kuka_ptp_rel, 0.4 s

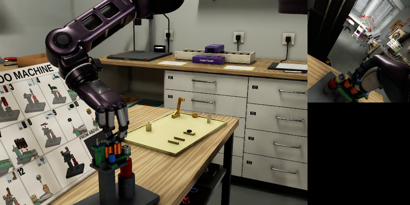R joints 74 -3 -118 31 145 -81 -118, 470 51 158, -10 3 -99, -77 64 9, 8, tips 14 27 105, 20 48 106, 6 47 106, -9 36 48, -18 35 43. Torso joints 890. Base. Camera 435 683 402, -6 -96 -27, -100 7 0

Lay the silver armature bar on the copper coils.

PTP_REL {A1 0.02, A2 0.04, A3 0.00, A4 0.09, A5 -0.01, A6 0.04, A7 0.02}
GRIP(20.5)
SET_thumb({thumb_x 0.2, thumb_y -5.7, thumb_z 0.3})
SET_index({index_x 0.3, index_y 7.0, index_z 0.0})
SET_middle({middle_x 0.1, middle_y 8.4, middle_z -0.4})
SET_ring({ring_x 0.1, ring_y -1.2, ring_z 3.1})
SET_little({little_x -0.3, little_y -0.5, little_z 3.1})
